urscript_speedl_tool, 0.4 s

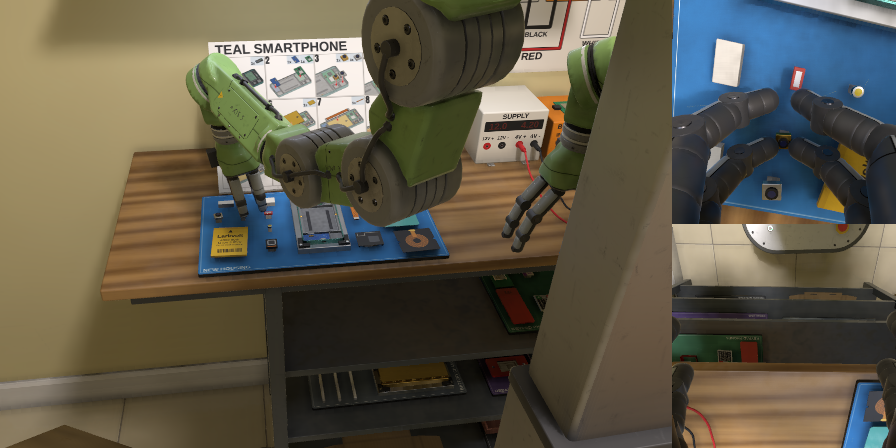R 346 553 792, 0 100 0, -98 0 -18, 126, tips 18 -74 147, 18 74 147, -18 74 147, -18 -74 147. L -150 653 1015, 17 98 6, 32 0 -95, 7, tips 18 11 147, 18 -11 146, -18 -11 146, -18 11 146. Camera 691, 1 56 83, 100 -2 0

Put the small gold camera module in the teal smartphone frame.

speedl(in_tool([0.000, 0.000, 0.000, 0.00, 0.00, 0.00]), a=5) # right
rq_move(0) # right
set_thumb([0.000, 0.000, 0.000]) # right
set_index([0.000, 0.000, 0.000]) # right
set_middle([0.000, 0.000, 0.000]) # right
set_ring([0.000, 0.000, 0.000]) # right
speedl(in_tool([0.000, 0.000, 0.001, 0.00, 0.00, 0.00]), a=5) # left
rq_move(255) # left
set_thumb([0.000, -0.011, 0.000]) # left
set_index([0.000, 0.009, 0.002]) # left
set_middle([0.000, 0.013, 0.000]) # left
set_ring([0.000, -0.014, 0.000]) # left
